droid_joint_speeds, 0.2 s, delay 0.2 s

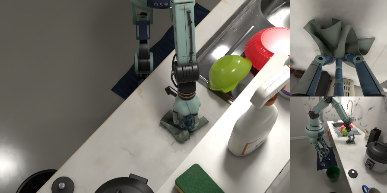R joints -2 44 92 -1 15 -97, 614 22 820, 37 1 -93, -15 99 -4, 1, tips 0 -7 147, 6 7 146, -8 5 147. Torso joints 265. Camera 1277 -142 2401, -45 1 -89, 8 100 -2

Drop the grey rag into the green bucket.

[0.13, 0.04, -0.13, 0.08, 0.08, -0.07, 0.68, 0.000, 0.000, 0.000, 0.000, 0.000, 0.000, 0.000, 0.000, 0.000, 0.000]
